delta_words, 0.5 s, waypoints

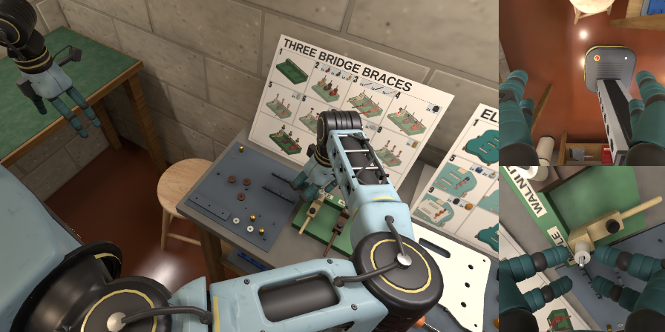R 176 645 397, 0 100 -1, -85 0 -53, 21, tips 19 -19 109, 19 19 109, -19 18 109, -19 -18 109. L -392 506 500, 0 100 0, 86 0 -52, 112, tips 19 66 131, 19 -66 131, -19 -66 131, -19 66 131. Base. Camera 1553, 2 81 59, 100 -2 0

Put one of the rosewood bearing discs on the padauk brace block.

R left 56 up 41 near 3 cw 21 open 1t500499500i500500500m500501500r500500499 L right 0 tipaway 0 B500500500
